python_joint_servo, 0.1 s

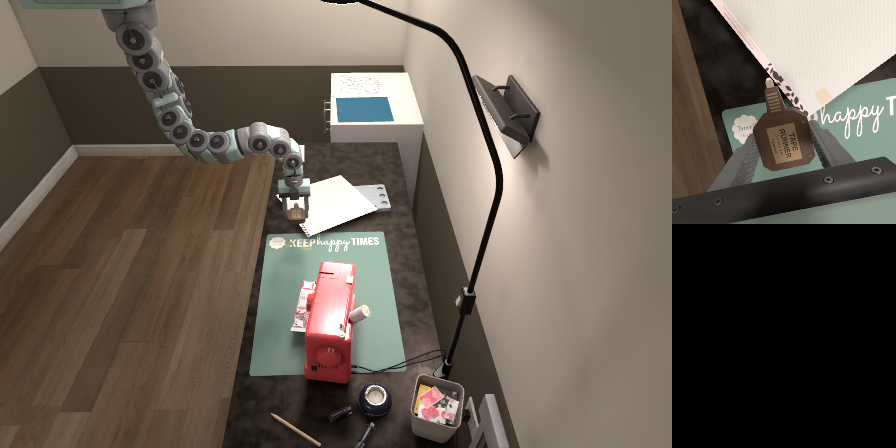R joints -13 5 30 21 59 -34 -85, 564 -129 103, 0 0 -100, 100 7 0, 63. Torso joints 497. Base. Camera 713 -1398 1148, 0 76 -65, 100 0 0
arm.servo_j([-0.220, 0.088, 0.527, 0.374, 1.033, -0.599, -1.491])
arm.gripper.move(0.063)
torso.move(0.497)
base.move(0.000, 0.000, 0.000)

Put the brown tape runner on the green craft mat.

arm.servo_j([-0.221, 0.088, 0.527, 0.373, 1.033, -0.599, -1.491])
arm.gripper.move(0.054)
base.move(-0.003, -0.045, 0.000)
